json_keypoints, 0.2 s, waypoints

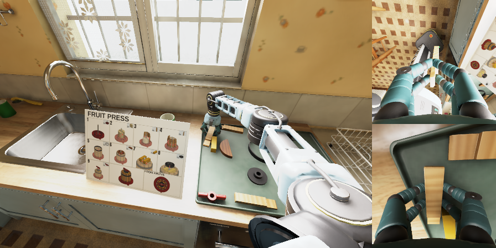R 552 -500 931, 0 1 -100, -80 -60 -1, 25, tips 19 -21 130, 19 21 130, -19 20 130, -19 -21 130. L 314 208 1236, -15 -14 -98, 78 -62 -4, 0, tips 19 2 130, 19 -7 130, -19 -12 131, -19 7 130. Base. Head -34 40. Camera 125 -48 1502, 64 -43 -64, -56 -83 0
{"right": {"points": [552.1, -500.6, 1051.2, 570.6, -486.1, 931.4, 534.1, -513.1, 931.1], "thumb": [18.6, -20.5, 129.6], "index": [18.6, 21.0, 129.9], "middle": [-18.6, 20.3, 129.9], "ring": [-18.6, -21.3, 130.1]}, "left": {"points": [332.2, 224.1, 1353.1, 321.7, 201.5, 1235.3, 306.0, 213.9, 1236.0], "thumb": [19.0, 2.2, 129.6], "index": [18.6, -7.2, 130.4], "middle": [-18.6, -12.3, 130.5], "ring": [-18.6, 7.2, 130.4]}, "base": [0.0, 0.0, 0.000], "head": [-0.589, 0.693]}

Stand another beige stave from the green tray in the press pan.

{"right": {"points": [550.0, -495.8, 1085.6, 562.5, -485.8, 965.7, 538.1, -503.9, 965.5], "thumb": [18.6, 1.9, 120.2], "index": [18.6, -13.0, 112.3], "middle": [-18.6, -13.7, 112.3], "ring": [-18.6, 13.3, 112.4]}, "left": {"points": [332.7, 224.5, 1353.1, 322.0, 201.2, 1235.5, 306.3, 213.6, 1236.1], "thumb": [18.8, -19.0, 115.1], "index": [18.6, 25.0, 107.0], "middle": [-18.6, 22.0, 107.8], "ring": [-18.6, -25.5, 106.4]}, "base": [0.0, 0.0, -0.001]}
